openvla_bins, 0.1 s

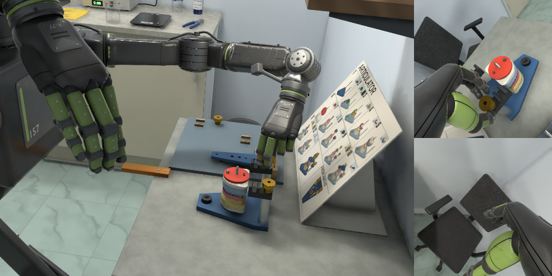R -146 -3 523, -7 87 49, 73 38 -57, 96, tips 15 -12 123, 21 106 124, 4 106 125, -13 107 122, -28 104 102. L 143 45 995, -6 87 49, 47 -41 78, 29, tips 16 -25 125, 25 -69 126, 6 -69 125, -10 -41 56, -22 -41 51. Base. Camera 645, 7 -87 -49

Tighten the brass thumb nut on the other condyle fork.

128 128 128 128 128 128 255 128 128 128 128 128 128 128 128 128 128 128 128 128 128 128 129 128 128 131 97 110 77 128 128 128 128 128 128 128 128 128 128 128 128 128 128 128 128 128 128
